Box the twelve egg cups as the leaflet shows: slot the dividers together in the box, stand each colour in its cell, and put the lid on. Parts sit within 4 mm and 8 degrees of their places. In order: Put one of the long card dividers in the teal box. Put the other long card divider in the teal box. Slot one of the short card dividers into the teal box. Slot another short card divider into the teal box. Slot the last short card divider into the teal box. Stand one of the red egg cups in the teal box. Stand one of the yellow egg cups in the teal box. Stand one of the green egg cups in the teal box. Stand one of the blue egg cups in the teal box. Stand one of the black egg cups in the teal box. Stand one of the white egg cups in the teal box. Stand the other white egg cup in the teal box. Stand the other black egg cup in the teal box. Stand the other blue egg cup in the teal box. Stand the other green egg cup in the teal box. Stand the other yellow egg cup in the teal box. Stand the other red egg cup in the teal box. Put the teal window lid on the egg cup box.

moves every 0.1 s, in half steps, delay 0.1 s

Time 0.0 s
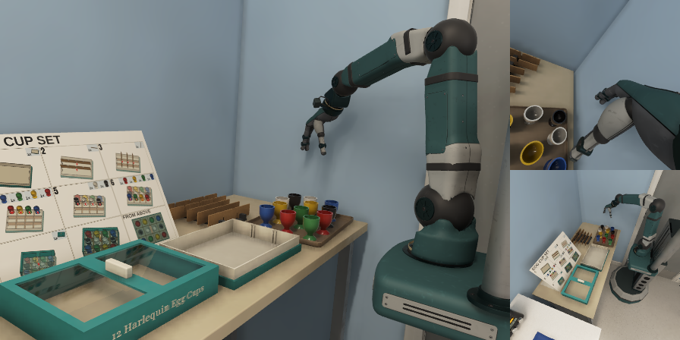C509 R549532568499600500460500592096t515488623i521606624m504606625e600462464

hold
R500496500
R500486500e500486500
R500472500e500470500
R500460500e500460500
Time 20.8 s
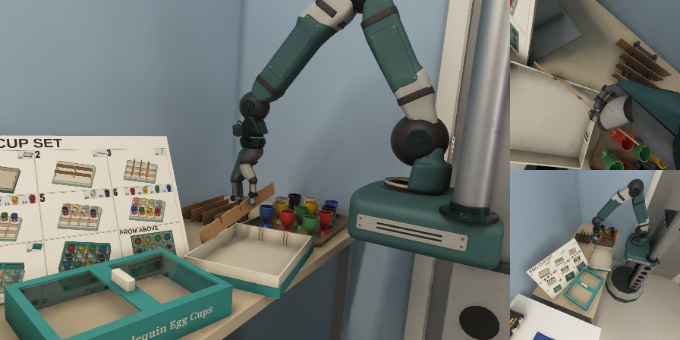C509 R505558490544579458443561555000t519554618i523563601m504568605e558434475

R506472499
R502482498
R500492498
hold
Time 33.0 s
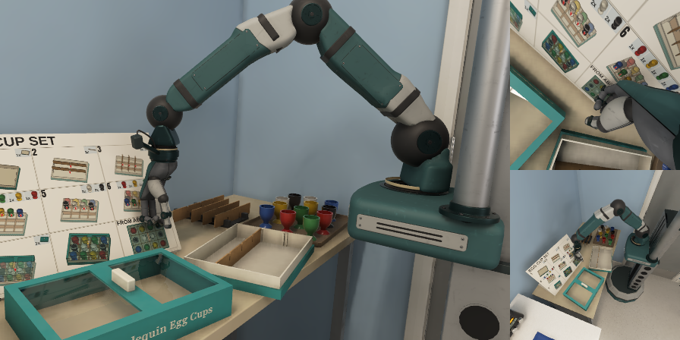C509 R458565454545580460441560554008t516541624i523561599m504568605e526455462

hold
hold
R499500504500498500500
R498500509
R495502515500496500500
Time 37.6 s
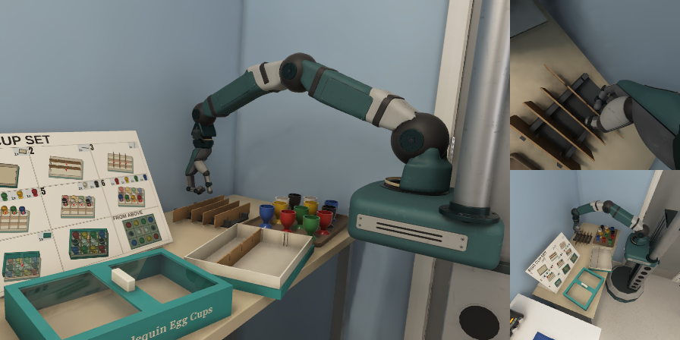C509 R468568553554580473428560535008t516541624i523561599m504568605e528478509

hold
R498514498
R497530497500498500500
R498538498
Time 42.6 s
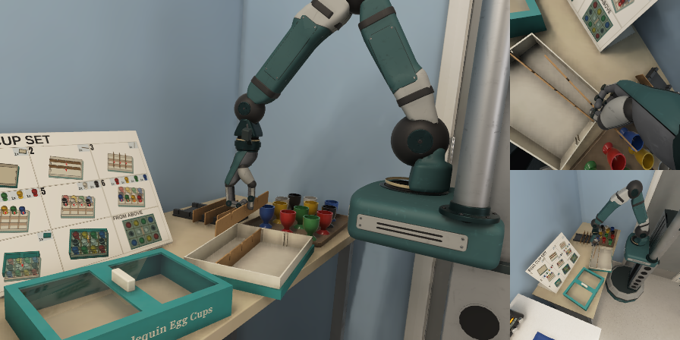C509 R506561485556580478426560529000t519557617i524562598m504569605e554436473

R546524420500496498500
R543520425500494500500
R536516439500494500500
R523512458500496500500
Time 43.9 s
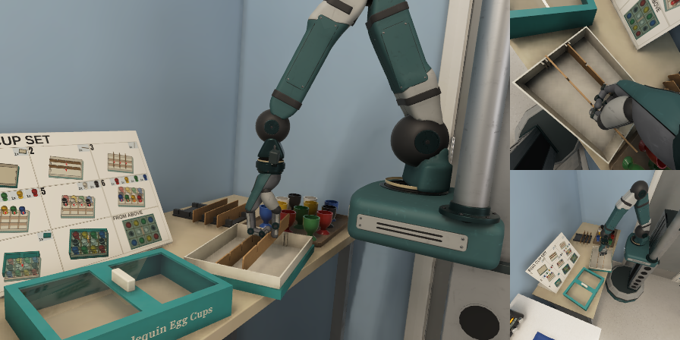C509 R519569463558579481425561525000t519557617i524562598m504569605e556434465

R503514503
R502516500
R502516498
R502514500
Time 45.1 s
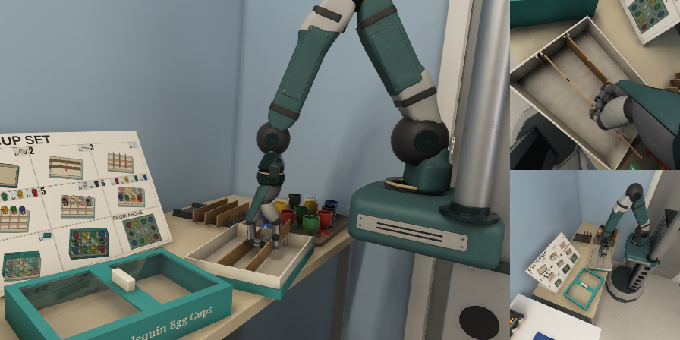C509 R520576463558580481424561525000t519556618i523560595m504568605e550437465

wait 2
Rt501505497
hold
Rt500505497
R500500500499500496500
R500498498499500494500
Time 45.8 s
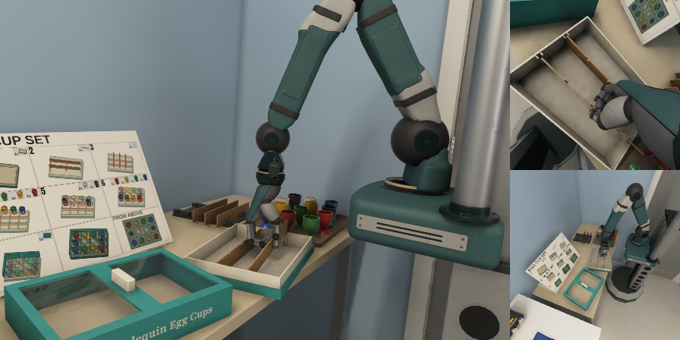C509 R520575463558579481425561525000t519556617i523560596m504568605e550437465

R499498496499500494500
R501498494499500496500
R498500492
R496500493500500498500
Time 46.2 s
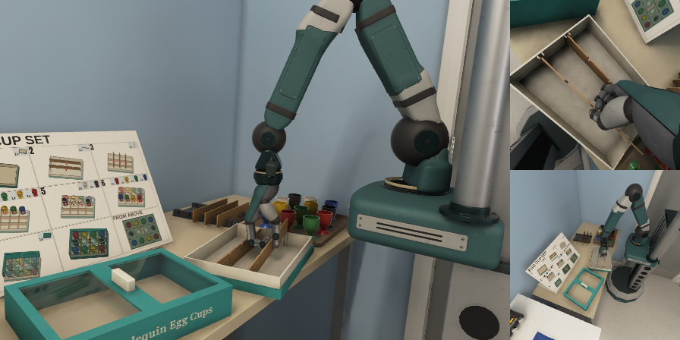C509 R520575462561577481427564525000t519556617i523560596m504568605e549437465

R497502495
R497506497
R498510498
R500512498t501505497
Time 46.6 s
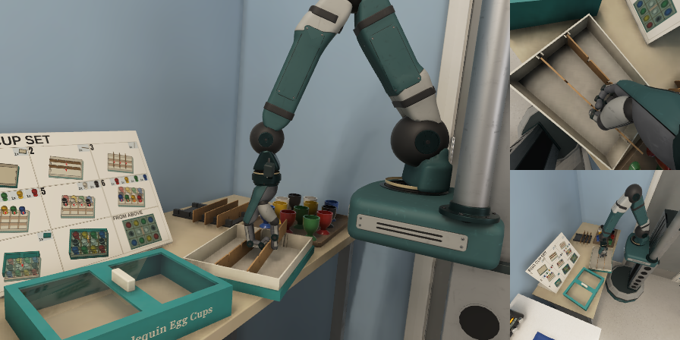C509 R519575461561577481427564525000t518556617i523560596m504568605e548438465

R502514500
R502512500
R502510500
Rt501505497
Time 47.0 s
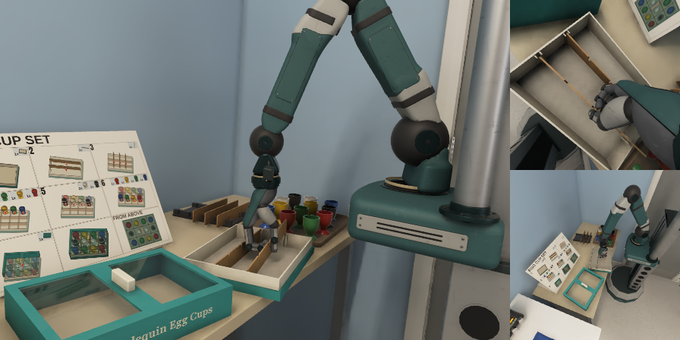C509 R519577461561577481427564525000t519555618i524561596m504568605e547439465

hold
hold
R502498500
R502494500
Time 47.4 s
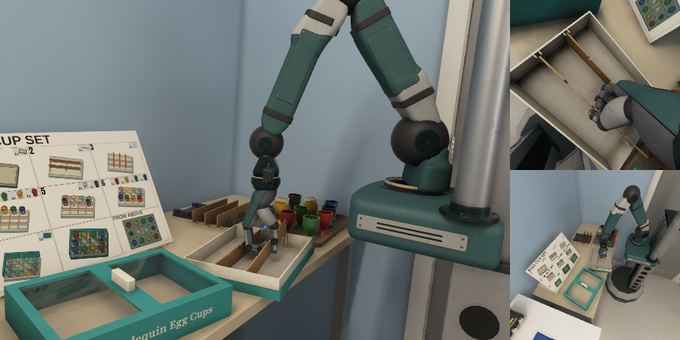C509 R519577461561577481427564525000t519555617i524562597m504568605e547439465

hold
R499496496
R499496494500502500500
R498498492t500505497i500500501
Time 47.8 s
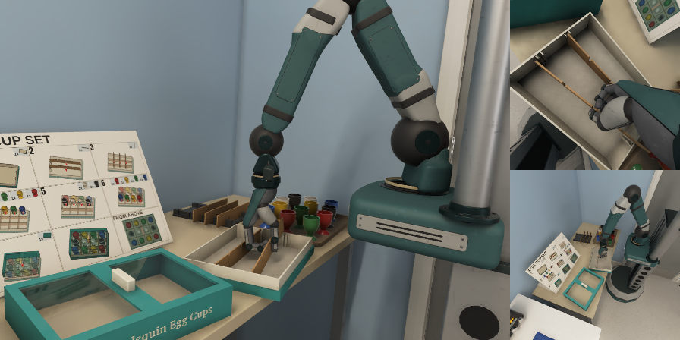C509 R519576460561577481428564525000t519555617i524561597m504568605e547438464

R499502494
R500506498
R498510500
R498514502
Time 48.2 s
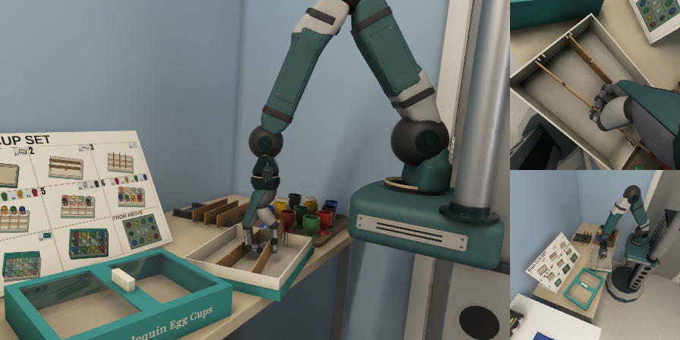C509 R519577460561577481428564525000t519555617i524562597m504568605e547439464

R500516502
R502516502
R502512500
R500506500i500500501
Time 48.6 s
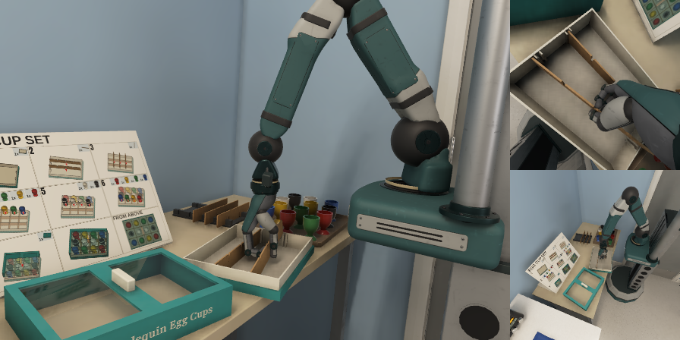C509 R519580460561577481428564525000t519555617i524561597m504568605e544440464

Ri500501502
hold
Rt498491504i500499500
Rt497487506i500499499
Rt497487505
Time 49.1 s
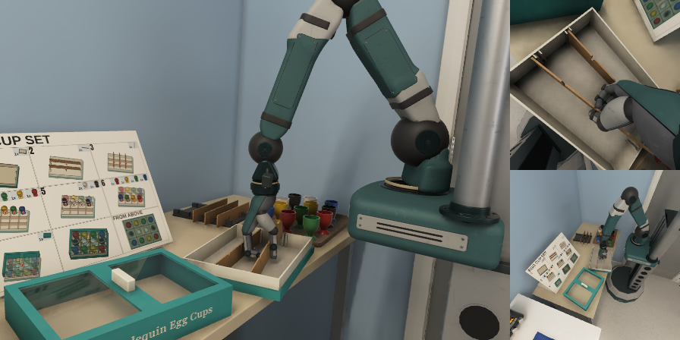C509 R518581460561577480428564525000t518551619i524561597m504568605e543441464

Rt498492503
Rt500498501
Rt500500501
hold
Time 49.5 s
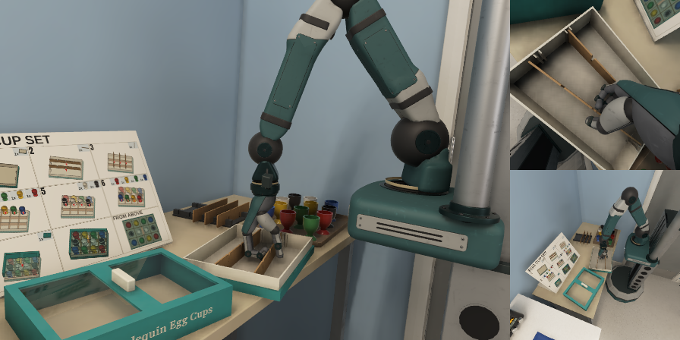C509 R518581460561577481428564525008t516542624i524561596m504568605e543441464

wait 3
R498496502
R497492503
R496482501
R498474500
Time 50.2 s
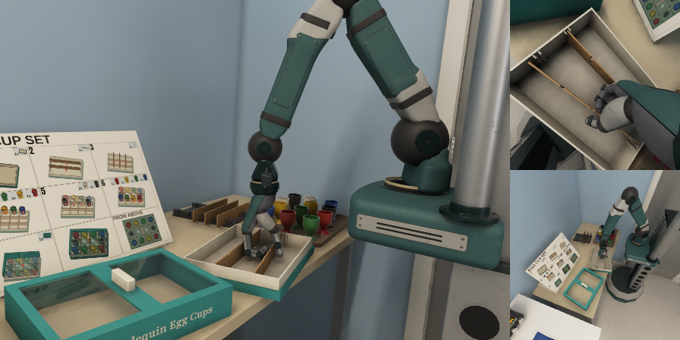C509 R518580460561577480428564525008t516542624i524561596m504568605e544440464

R500464500
R502458502
R500466502
R498478500
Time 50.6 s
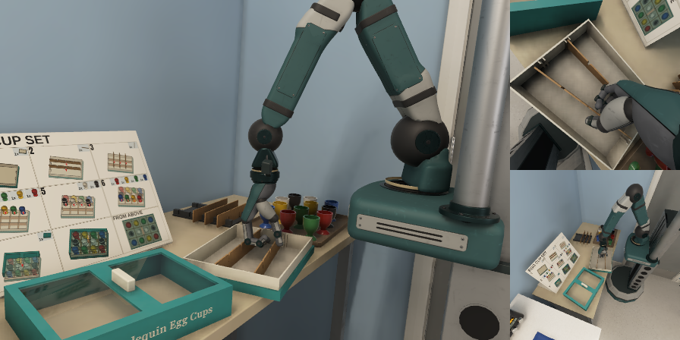C509 R518572460561577480428564525007t516542624i524561596m504568605e551436464

R498490500
hold
hold
hold
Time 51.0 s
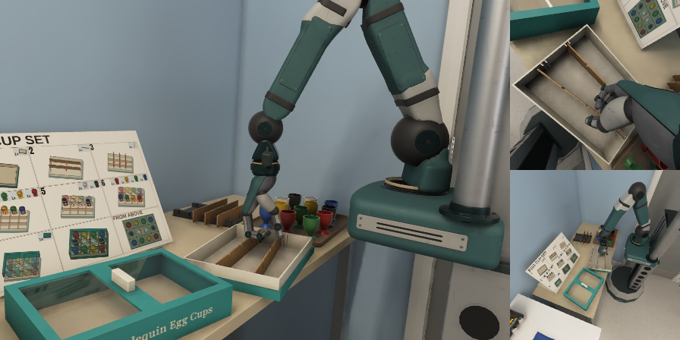C509 R518570460561577480428564525007t516542624i524561596m504568605e553435464

Ri499497501
hold
Ri499497501
Ri499497501
Ri499497501
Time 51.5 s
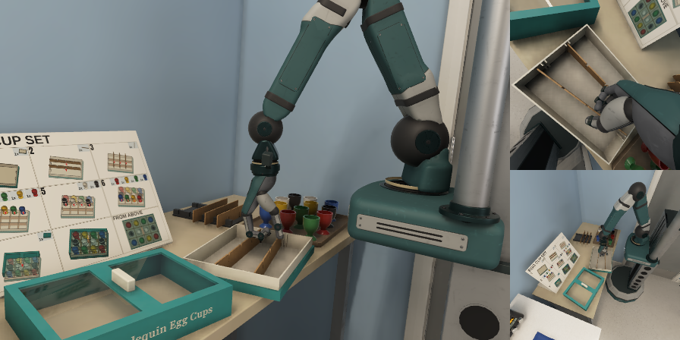C509 R518570460561577480428564525006t516542624i522557598m504568605e553435464

Ri500497501
Ri500497501
Ri500497501
Ri499497500
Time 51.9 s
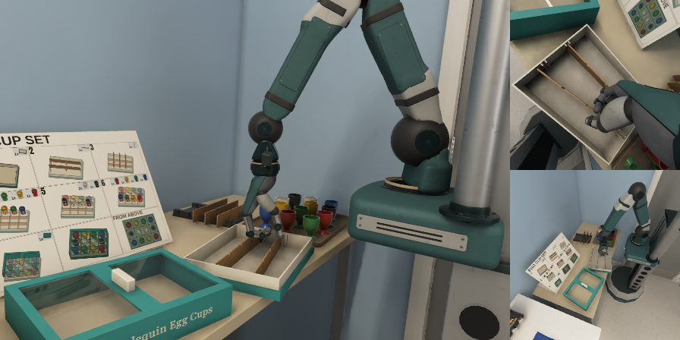C509 R518570460561577480428564525004t516542624i522554599m504568605e553435464

Ri500497500
Ri500497500
Ri500497500
R500498500i499497500
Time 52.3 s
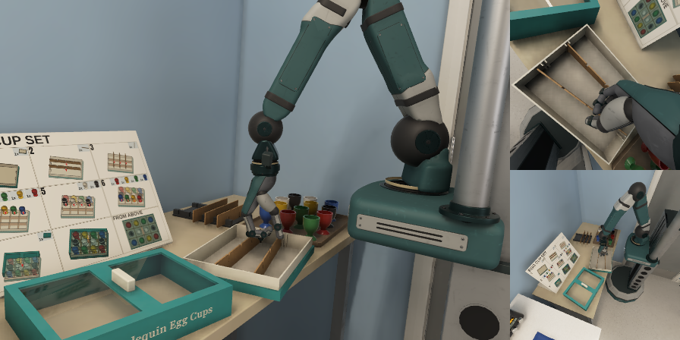C509 R518570460561577480428564525002t516542624i522550599m504568605e553435464

R500488500i499497500
R500476500i500497500
R500462500500494502500i500497500
R498454500499488504500i500497500
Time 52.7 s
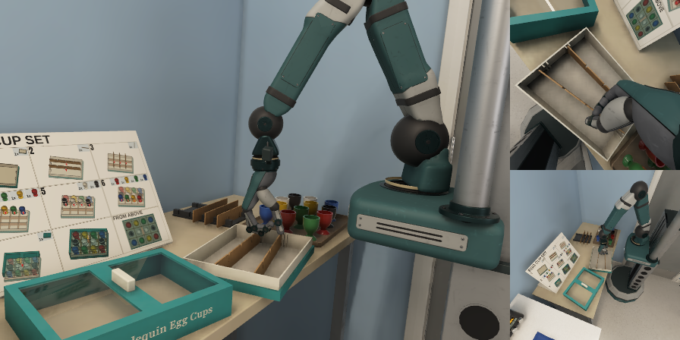C509 R518566460561577481427564525001t516541624i521547600m504568605e556434464

R496464501499486506500i500497500
R497480503500486508500i500497500
R498492502t500501500i500497500
R500496500500496500500i500497500
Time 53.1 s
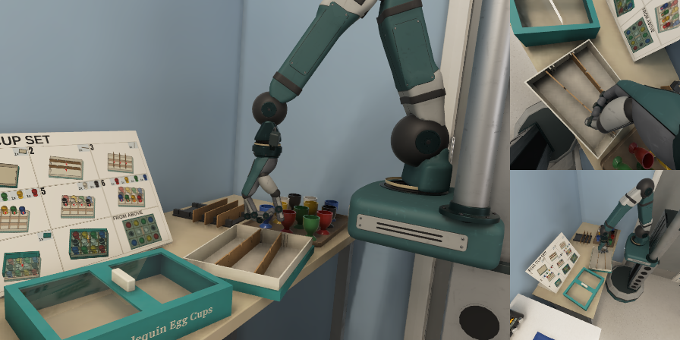C509 R517560461559580487422560517002t515539624i521545601m504568605e564431463

R500500500i500497500
R500500500500500500500i500497500
Rt514508498i500509503m501511505
Rt537521489i501534505
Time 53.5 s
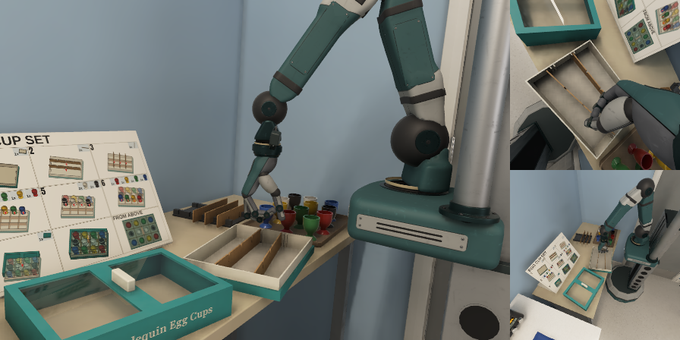C509 R517559461559580487422560517004t517539625i521545602m504570606e564431463

Rt547536475i501533505m501512505
Rt536545462i502522500m500508502
Rt517539463
Rt502524477i501505498m500503500
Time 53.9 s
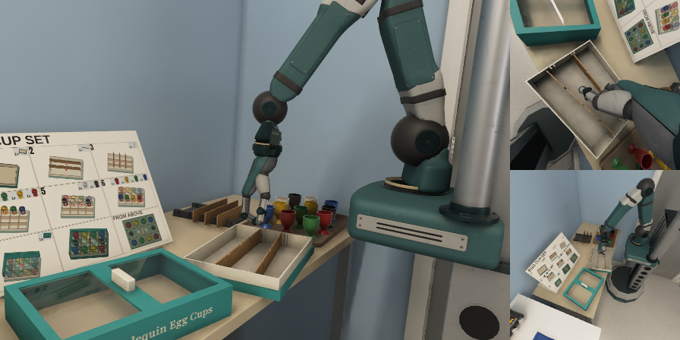C509 R517559461559580487422560517000t569584590i523576605m505583611e564431463

Rt498512489
Rt496504498
hold
Ri500491495m500490494
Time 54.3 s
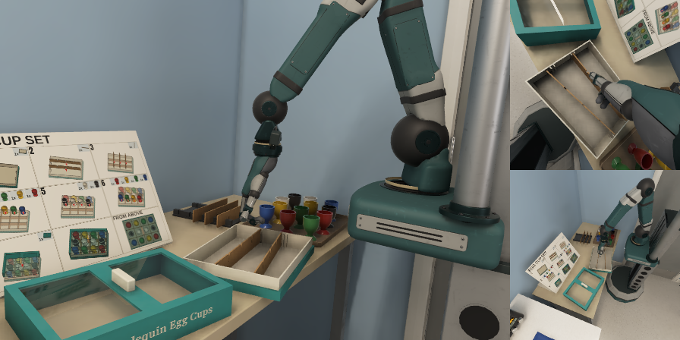C509 R517559461559580487422560517000t565596580i523580605m505584611e564431463

R500502502i500493495m500493495
R500504502i500493496m500492495
R500508500t499501499i500494496m500493496
R500510500t497502499i500493496m500492495
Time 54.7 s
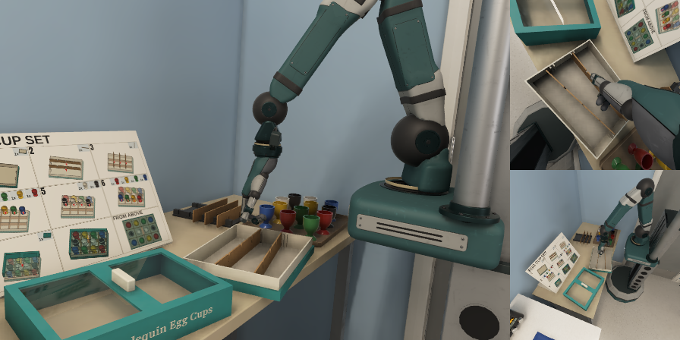C509 R517560461559580487422560517000t564596580i523572600m505575605e564431463

R500510500t501500500i500497500m500497500
R500510500t501499500
R500508500
hold
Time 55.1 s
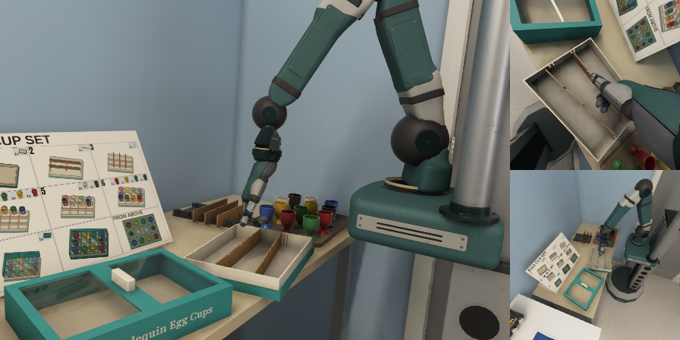C509 R517562461559580487422560517000t564596580i523568599m505571604e562432463

hold
hold
Rt504489506
Rt504489505
Rt513483507
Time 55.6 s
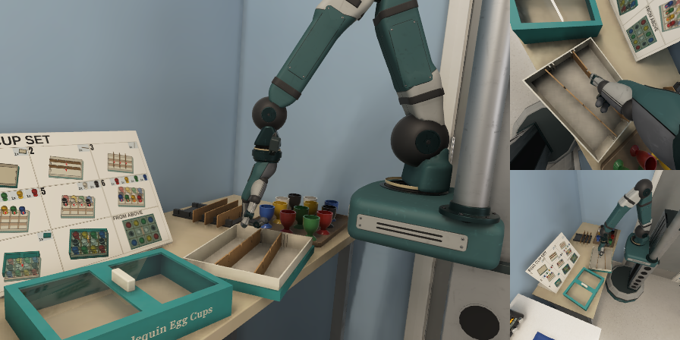C509 R517562461559580487422560517000t565591583i523568599m505571604e561432463

Rt528465507
Rt526464506
Rt518463506
Rt506467506
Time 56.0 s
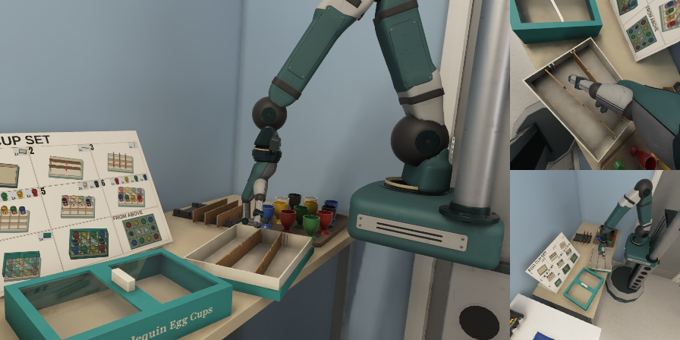C509 R517562461559580487422560517003t594552592i523568599m505571604e561432463

Rt503468504
Rt498469505
Rt497470502
Rt494470501
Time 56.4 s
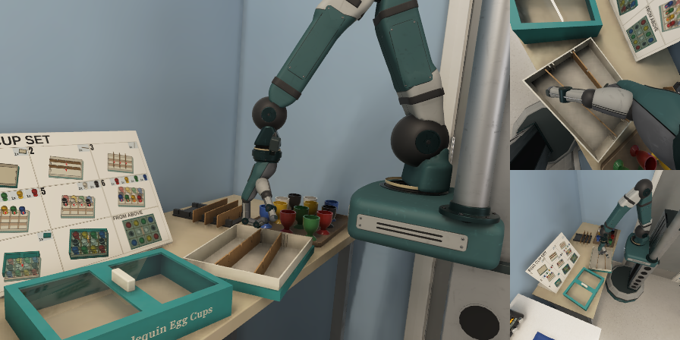C509 R517562461559580487422560517036t595518598i523568599m505571604e561432463

Rt489477504
Rt487485507
Rt484492509
Rt481495511
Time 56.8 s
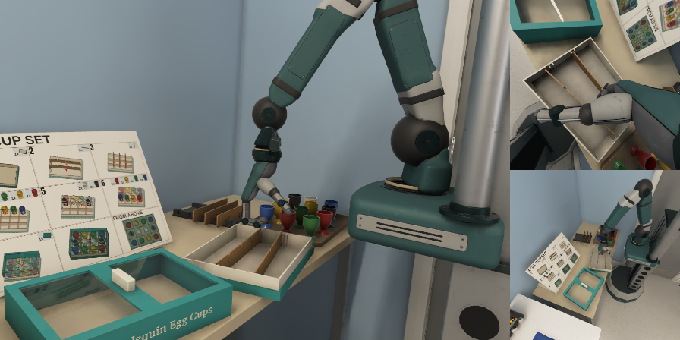C509 R517562461559580487422560517064t580490605i523568599m505571604e561432463

Rt480496510
Rt479497509
Rt481499507
Rt481499506
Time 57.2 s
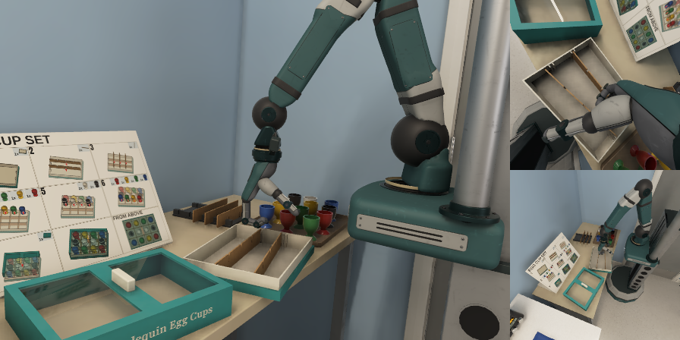C509 R517562461559580487422560517068t557486616i523568599m505571604e561432463

Rt480500505
Rt480500504
Rt481501503
Rt481501501
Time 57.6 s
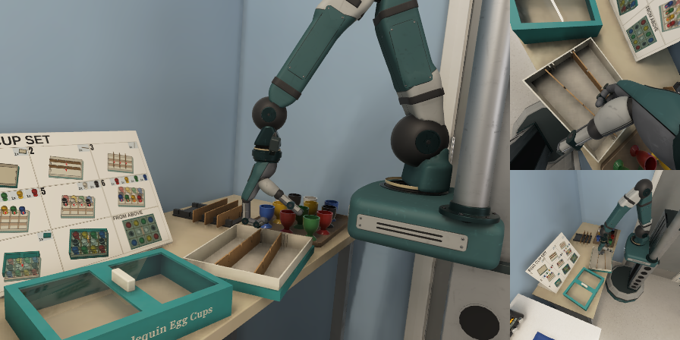C509 R517562461559580487422560517068t533486622i523568599m505571604e561432463

Rt485501501
hold
hold
hold
